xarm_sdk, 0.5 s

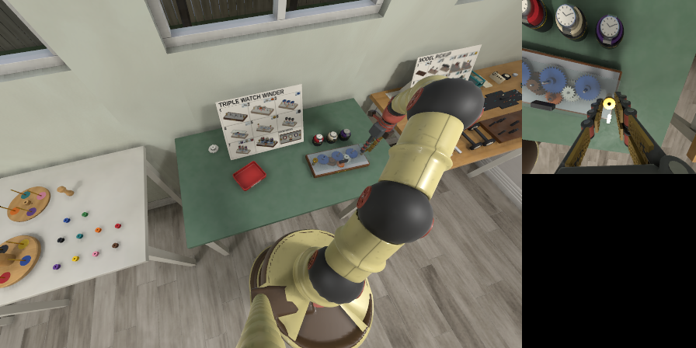R 567 -401 83, 0 0 -100, 40 -92 0, 23. Base. Camera 43 179 887, 47 -4 -88, -9 -100 0
arm.set_servo_cartesian([566.9, -400.8, 82.6, 179.8, 0.1, 23.5])
arm.set_gripper_position(149)
base.move(0.0, 0.0, 0.0)

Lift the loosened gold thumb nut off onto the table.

arm.set_servo_cartesian([566.3, -399.8, 82.5, 179.9, 0.1, 85.9])
arm.set_gripper_position(113)
